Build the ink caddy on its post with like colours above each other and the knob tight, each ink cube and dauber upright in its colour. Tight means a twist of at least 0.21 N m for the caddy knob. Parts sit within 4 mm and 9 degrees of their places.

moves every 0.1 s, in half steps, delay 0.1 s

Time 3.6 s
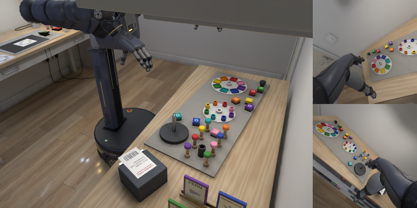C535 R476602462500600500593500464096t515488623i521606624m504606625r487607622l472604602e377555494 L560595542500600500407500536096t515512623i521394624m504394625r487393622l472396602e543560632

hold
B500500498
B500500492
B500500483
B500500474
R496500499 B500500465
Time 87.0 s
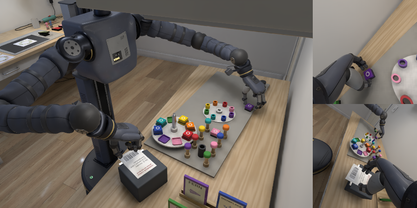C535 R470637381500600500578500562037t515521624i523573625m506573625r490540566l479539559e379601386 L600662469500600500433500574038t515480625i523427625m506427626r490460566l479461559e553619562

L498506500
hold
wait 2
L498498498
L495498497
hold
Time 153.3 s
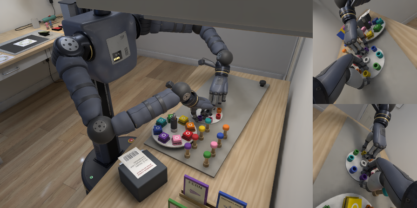C535 R540663452507600505584492554016t515531625i524561626m506562626r490540566l478539560e448631400 L559663474497600492536509593019t515471624i524437625m506438625r490460566l479461560e556601575

Rt500501500i500498500m500494500 Lt500502500i500505500m500505500
Rt500505499i500496499m500498499 Li500505500m500505500
Rt501513496i499493497m500495497r500500498l501500498 Li500506500m500505500
Rt501517494i498491496m500494496r500500497 Lt500494499i499502499m500502499r500500499l500500499
R500500500i498492497l501501497 Lt501487497i499505497m500504497r500500497l500500498
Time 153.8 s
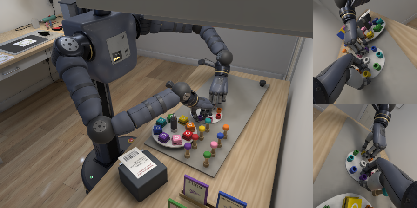C535 R540663452507600505584492554012t515533624i524560626m506560625r490540565l479539558e448631400 L559663474497600492536509593015t515473624i524443626m506443626r490460566l479461560e556601575

Rt501515495i498490497m500492497r500500497 Lt502480494i498508496m499507495l501500497
Rt501516495r500500497l501500497 Lt502481494i498509496m499508496r500500497
Rr500500497l500500498 Lt502481494i498510496m499509496r500500497l501499497
Rr500500497l500500498 Lr500500497
Rr500500497l500500498 Lm500508497r500500497l500500498
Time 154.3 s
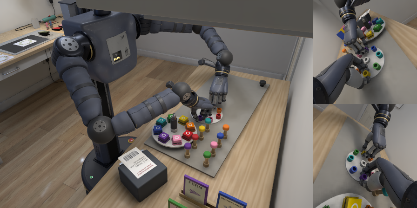C535 R540663452507600505584492554012t515533624i524559626m507560625r490540560l479540555e448631400 L559663474497600492536508593011t515470624i524443625m505444624r490460561l479460556e556601575

Rl500501498 Lr500500497l500500498
Rt502517495r500501498l500501498
Lr500499497l500499498
hold
Rr499501499l500501499
Lt501481494i498510497r500499499l500499499
hold
Rr500501499
L498498498r499499499l500499499
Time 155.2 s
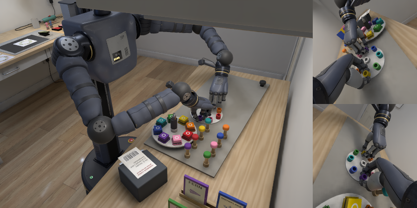C535 R540663452507600505584492554012t515533625i524559626m507559625r490542556l478542551e448631400 L559663474497600492536509593011t515470624i524443625m506444625r490458557l478459552e556601575

R500498500 L498496500
R500494498 L500492500
R500486498 L500486500
R500482498 L500482500
R500480498 L500480500
R500480498 L498482500
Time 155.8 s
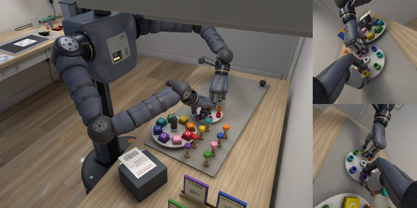C535 R540661452507600505584492554012t515533625i524559626m507559625r490542556l478542551e448630400 L559660474497600492536509593011t515470624i524443625m506444625r490458556l478458551e556600576

R500486498t502520493i498489496m499491496 L498486500
R500492500t502521492i497488495 L498490502
hold
Ri497488496
Rm500490495
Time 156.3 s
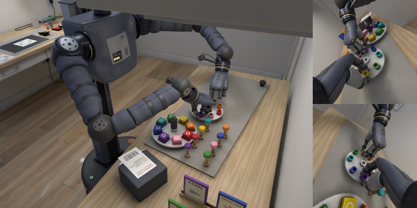C535 R540658452507600505584492554011t515533624i524559626m506559625r490542556l478542551e449629399 L558658474497600492536509593011t515469624i524443626m506444625r490458556l478458551e556599576

L500500500
R500498500
R498494500 L498496498
R498490498 L496490499
R493482495500502498500 L495482495
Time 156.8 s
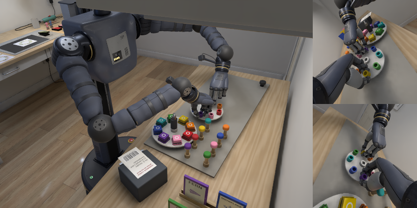C535 R540657452507600505584492554011t515533624i524559626m506559625r490542556l478542551e449629399 L558657474497600492536509593011t515470624i524443626m506444625r490458556l478458551e556599576

R490474494 L492474492500502500500
R488464491500502500500e496480482 L487462489e505482493
R485456487 L485452487498502502500e505478493
R480448486498502502500 L480446484498504502500e505478493
R478442485 L478442483
